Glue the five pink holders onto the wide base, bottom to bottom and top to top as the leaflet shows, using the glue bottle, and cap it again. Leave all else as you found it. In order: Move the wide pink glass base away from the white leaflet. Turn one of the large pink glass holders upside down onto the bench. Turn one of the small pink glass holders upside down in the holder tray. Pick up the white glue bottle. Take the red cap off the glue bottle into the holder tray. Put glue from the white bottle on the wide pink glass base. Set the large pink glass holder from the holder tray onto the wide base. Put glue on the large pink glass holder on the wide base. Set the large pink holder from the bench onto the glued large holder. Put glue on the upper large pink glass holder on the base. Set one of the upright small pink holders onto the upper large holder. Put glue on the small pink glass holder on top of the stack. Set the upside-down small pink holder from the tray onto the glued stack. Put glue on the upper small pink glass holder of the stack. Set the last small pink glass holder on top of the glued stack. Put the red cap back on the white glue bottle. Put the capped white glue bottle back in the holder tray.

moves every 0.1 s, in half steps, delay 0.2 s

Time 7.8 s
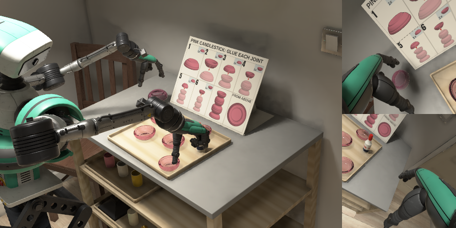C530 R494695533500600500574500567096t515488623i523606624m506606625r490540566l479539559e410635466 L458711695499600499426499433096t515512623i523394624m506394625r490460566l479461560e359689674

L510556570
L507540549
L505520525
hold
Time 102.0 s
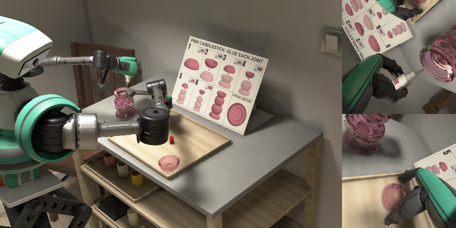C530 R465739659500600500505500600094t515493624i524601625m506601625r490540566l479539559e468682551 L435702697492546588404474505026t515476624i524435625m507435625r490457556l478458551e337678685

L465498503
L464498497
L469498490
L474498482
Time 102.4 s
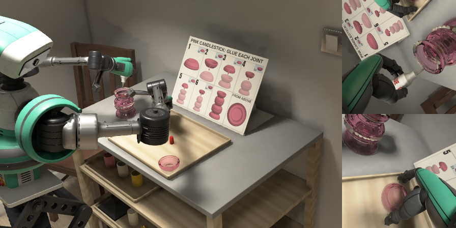C530 R465739659500600500505500600094t515493624i524601625m506601625r490540566l479539559e468682551 L430702698493546588403474505026t515476624i524435625m507435625r490457556l478458551e333678685

L479498480e489490501
L482500480e496490500
L486500478e496498500
L492502473
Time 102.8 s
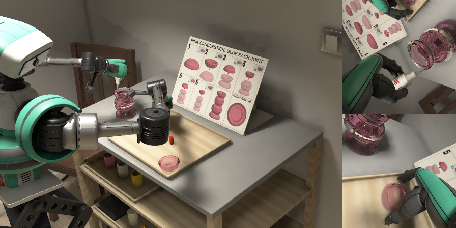C530 R465739659500600500505500600094t515493624i524601625m506601625r490540566l479539559e468682551 L425702695493546588404474505026t515476624i524435625m507435625r490457556l478458551e328677686

L498500471
L503500469
L506498469
L511500471
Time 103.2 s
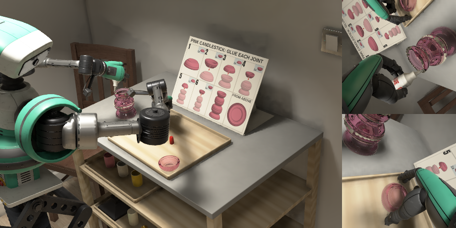C530 R465739659500600500505500600094t515493624i524601625m506601625r490540566l479539559e468682551 L423702689493547588403474505026t515476624i524435625m507435625r490457556l478458551e329677686

L517502472
L522500478500498500500
L525498484
L530496488
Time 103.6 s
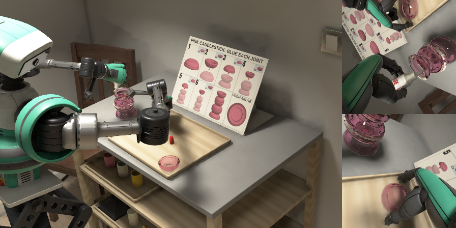C530 R465739659500600500505500600094t515493624i524601625m506601625r490540566l479539559e468682551 L426702683492547588404474505025t512476624i524436625m507435625r490457556l478458551e336678685

L529498491
L529498498t504481495m499510496
L526500506
L526500510
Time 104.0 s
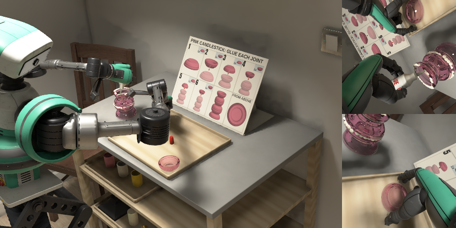C530 R465739659500600500505500600094t515493624i524601625m506601625r490540566l479539559e468682551 L433702681491547588404474504025t513476624i524436625m507435625r490457556l478458551e342678683

L523498512
L518486511
L510478506
L505482502
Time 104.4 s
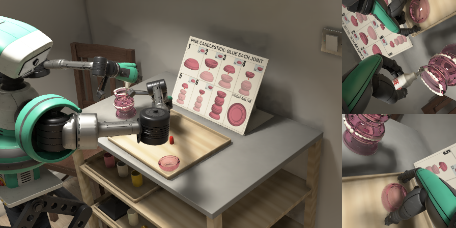C530 R465739659500600500505500600094t515493624i524601625m506601625r490540566l479539559e468682551 L437702683491547588404474504025t514476624i524436625m507435625r490457556l478458551e345678683

hold
hold
hold
R499504498t500505500i500495500m500494500 L491484505497500502500
R499506498t500511500i500489500m500488500 L478472514493500504500e477480508
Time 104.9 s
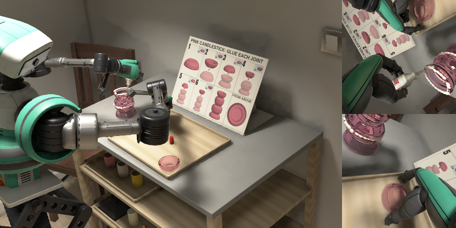C530 R465739659500600500505500600094t515493624i524601625m506601625r490540566l479539559e468682551 L438699684492547588404474505026t515476624i524436625m507436625r490457556l478458551e346677683

Rt500511500i500489500m500488500 L449478536484500512500e449478515
Rt500510499i500490499m501488500 L421494556474500519500e420486517
Rt500509500i500491500m501495500 L407504568469500522500e409490514
Rt500505500i499499500m500498500r500500499 L407504571469500522500
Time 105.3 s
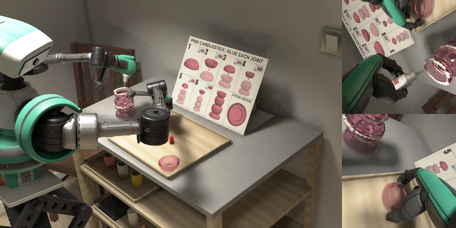C530 R465739659500600500505500600074t515502625i524591626m506591625r490540566l479539559e468682551 L433695687490551585405471506026t515476624i524436625m507436625r490457556l478458551e341674684

Rt501514501i499498501m500496500r500500497l500500498 L406506569467500523500
Rt501521500i499494501m500493500 L407504568467500523500
Rt501519499m500492499r500500497l501500497 L407504568467500523500
Rt501519499i500490500m500489499r500500497 L411504566469498522500
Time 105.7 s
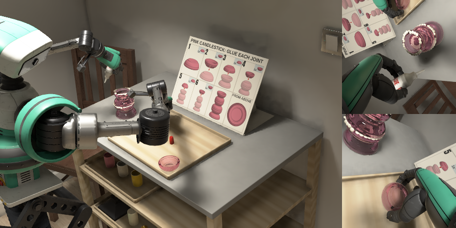C530 R465739659500600500505500600070t515504624i524589626m506589625r490540565l479539559e468682551 L414697701481566572410458515025t515476624i524436625m507436625r490457556l478458551e323673686

R501500502r500500497l501500498 L427504555476498518500
R500496500r500500497l500500498 L450504537485500513500
R500486500r500500497l500500498 L476500518492500507500
R499472498
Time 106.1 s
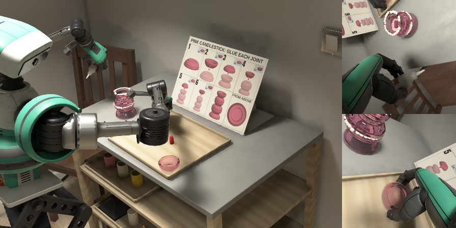C530 R465739659500600500505500600068t515505625i524588626m506588625r490540561l479539556e468682551 L395699713470577557417449525026t515476624i524436625m507436625r490457556l478458551e312671685

R496444500r500501497l500501498 L500498500t504480495
R493418504e506462503
R487400510e505454509
R482396513r499501499l500501499e501456513 Le500494500
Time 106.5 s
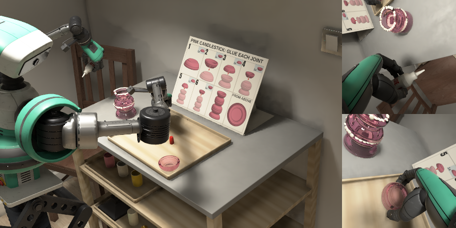C530 R465734659500600500505500600068t515505625i524588626m506588625r491540558l479540553e469680550 L392699716468578554419448527026t515476624i524435625m507436625r490457556l478458551e311671685

R477394515e496456521
R473394517e493454525 L499498498
R464398525r500501499l500501499e487454535 Lt501480495m499508497
R451406532e482456545
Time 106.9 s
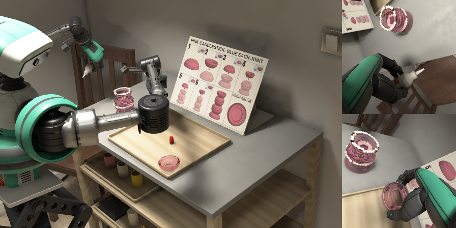C530 R461713661500600500505500600068t515506625i524588626m506588625r490542557l478541552e469671553 L392699716468578554419448526026t516476624i524435625m507436625r490457556l478458551e311670685

R432432543e475462553
R419464548
R411494554
R411516557500502500500
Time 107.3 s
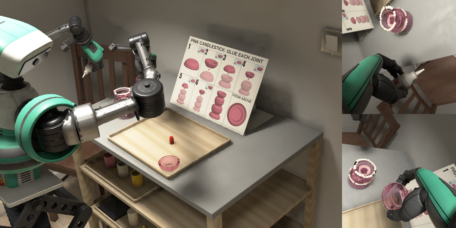C530 R451694668500600500505500600068t515506625i524588626m506588625r490542556l478542551e466662562 L392699716468577554419448526026t516476624i524435625m506436625r490457556l478458551e311670685

R422546553
R435564543
R457560529e479518528
R475542516
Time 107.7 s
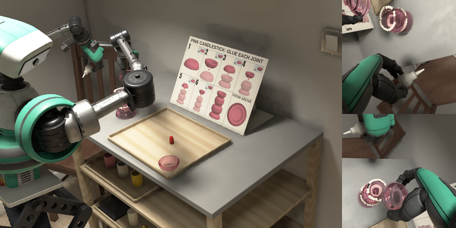C530 R433697679500600499505501600068t515506625i524588626m506588625r490542556l478542551e458662575 L392699716468578554419448526026t516476624i524435625m506436625r490457556l478458551e311670685

R490520506
hold
hold
hold
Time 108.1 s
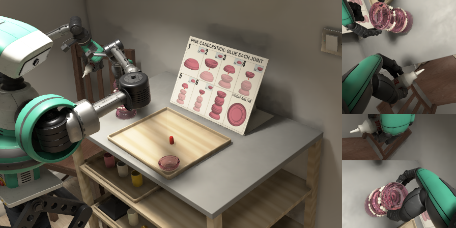C530 R427707684500600499505501600068t515506625i524588626m506588625r490542556l478542551e454665580 L392699716468578554419448526026t516476624i524435625m506436625r490457556l478458551e311671685

R499508498
R499520498 Lt500480495
R499528498
R499526498
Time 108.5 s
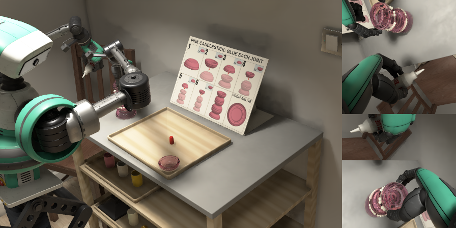C530 R427708684500600500505500600068t515506625i524588626m506588625r490542556l478542551e454665579 L392699716468578554419448526026t516476624i524435625m506436625r490457556l478458551e311670685

R499520498
R500510500
R500510500
hold
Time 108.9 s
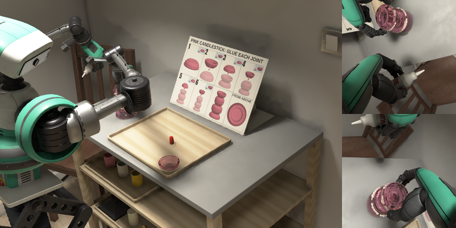C530 R427712684500600500505500600068t515505625i524588626m506588625r490542556l478542551e455667579 L392699716468578554419448526025t514476624i524435625m506436625r490457556l478458551e311670685

hold
Rt500510500i500496500m499495499
R500506500t500501500i500501500m500500501
Rt500499500m500501500
Rt500499500i500502500m500502500
R499504498t500499500i500502500m500502500
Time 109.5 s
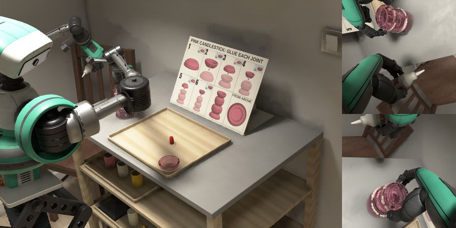C530 R427713684500600500505500600070t515504624i524589626m506589626r490542556l478542551e454668579 L392699716468578554419448526025t514476624i524435625m506436625r490457556l478458551e311671685

Rt500498500i500503500m500503500 Lt503480495m500509497
R499494498t500491500i500508500m500508500r500500503l501498502
R500490500t500490500i500509500m500510500r500499503l500499503
R500478500t500493500r500498507l501498506
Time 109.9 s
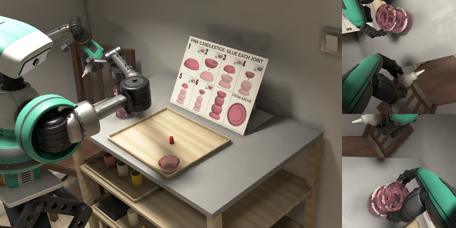C530 R427713684500600500505500600076t515501624i524592626m506592626r490542556l478542551e455668579 L392699716468578554419448526026t514476624i524435625m506435625r490457556l478458551e311671685

R501464497r500500504l500499504
R511450475i499501500r500499503
R525442447r500500502l500500502e535472453 L503498496
R540448420e549476429 L518492487507494492500
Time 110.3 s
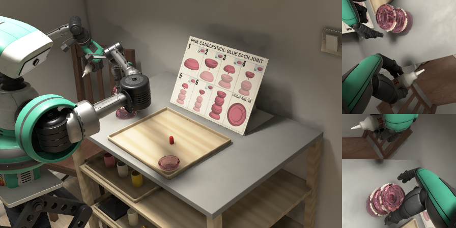C530 R427708683500600500505500600093t515492624i524600626m506601626r490541562l478540556e455666579 L392699716468578554419448526026t515476624i524435625m506436625r490457556l478458551e311671685

R545460404r500500502e552482413 L538482474515488482500
R548474393r500500502l500500501 L562472456526480469500
R548480390 L581464443537474459500
R549490387 L591462437541470454500
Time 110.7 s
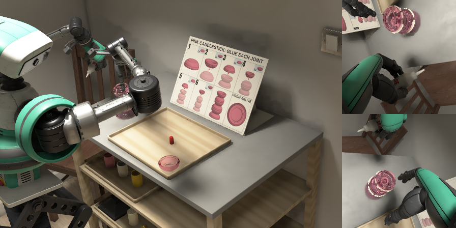C530 R435698666500600500506500600094t515493624i523601626m506601626r490541564l478540558e463662566 L397697713471576558413453518026t515476624i524435625m506436625r490457556l478458551e312671685

R550494389l501499501 L594464438540470452500
R550498389e518504385 L588474441538474453500
R550500389e509504380 L577490450533476461500
R550500389e499506379 L547510469521484477500
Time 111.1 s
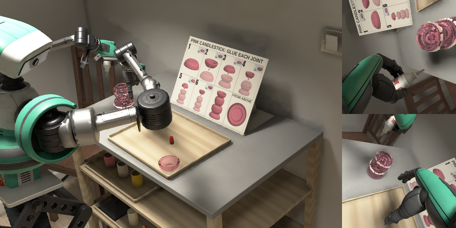C530 R445696644500600501506499600094t515493624i523601626m506601626r490541565l479539559e471663543 L417689701480566573402483489026t515476624i524435625m506436625r490457556l478458551e322672686

R551502391e489510378 L518524487509494491500
R549504392 L502518499
R547512391 L497508502
R548524393
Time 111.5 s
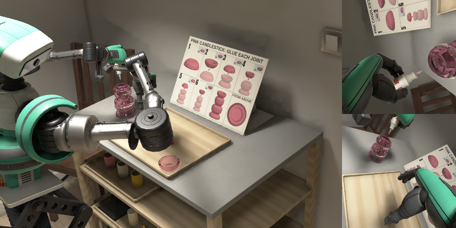C530 R456696618500600501506499600094t515493624i523601626m506601626r490541566l479539560e470665512 L425691695483559579402500479026t515476624i524435625m506436625r490457556l478458551e333676685

R550536396
R546552403
R541566410
R536578420
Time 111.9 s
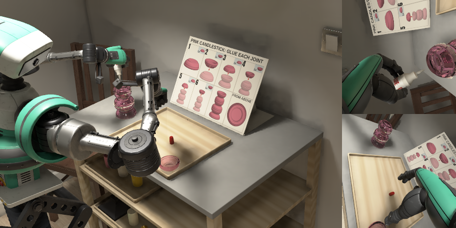C530 R465702599500600500505500600094t515493624i523601626m506601626r490541566l479539560e463667495 L425692696483559579402500479026t515476624i524435625m506436625r490457556l478458551e333676685

R532580430500500500500
R524568445
R518548462
R508526482
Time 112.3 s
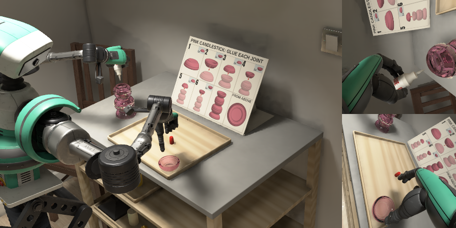C530 R472718583500600500505500600094t515493624i523601626m506601626r490541566l479539560e451667479 L425691696483559579402500479026t515476624i524435625m506436625r490457556l478458551e333676685

hold
R500500500
hold
R500502500t500502500i500499500m500498500 L501500497
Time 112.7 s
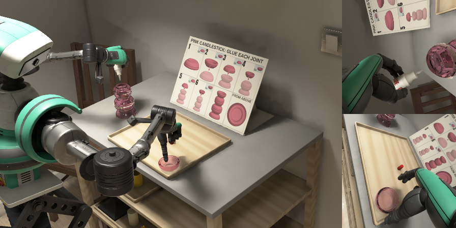C530 R474723580500600500505500600094t515493624i523601626m506601626r490541566l479539560e448666476 L425692696483559579402500479026t515476624i524435625m506436625r490457556l478458551e333676685

R500518500i501500500m500499500 L501508497
R499538498t500508502i500497501m500496500r500500499l500501499 L501518497
R499554498t500501500i500499500m500501500r500500501l500501500 L500520500
R497560499t500506501i500497501m500497500r500500499l500500499 L500514500
R498546501t500512501i500495501m500494500r500500497l500500498 L507506501e504496500
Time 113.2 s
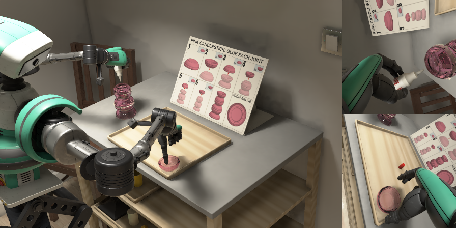C530 R474726580500600500505500600090t515496625i524600626m506600626r490541565l479539559e448667477 L425693695483559579402500479026t515476624i524435625m506436625r490457556l478458551e333677685

R498524501t500497499i500501499m500499500r500500501l500500501 L516502496
R500508500t500497499i500503499m500500499r500500501l500500501 L521500488
Rt500504500i499500500m500497500r500500499l500500499 L523500480
Rt500496499i500500499m500501500r500500501l500500501 L516498475
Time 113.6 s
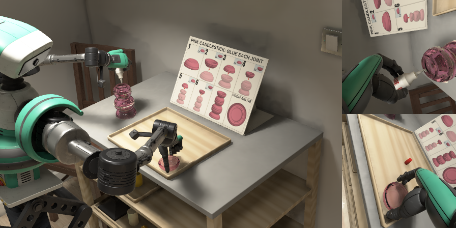C530 R474736580500600500505500600080t515501626i524597626m506596626r490540565l479539559e450668478 L427695695483559579402500479026t515476624i524435625m506436625r490457556l478458551e336677685

Rt500494499l500500501 L504498475
Rt500493499 L492500474
L486500478
Rt501496499 L480500484
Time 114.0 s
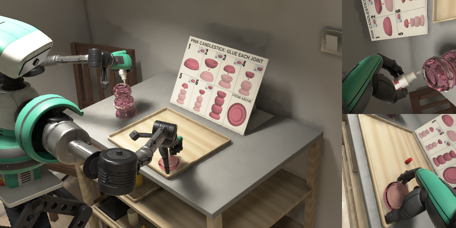C530 R474736580500600500505500600083t514499625i524597625m506597626r490540566l478539560e450668478 L430695690483559579402500479026t515476624i524435625m506436625r490457556l478458551e339677684

L475500493
Rt502495499 L474498503
L475498509
Rt502495499 L480498518
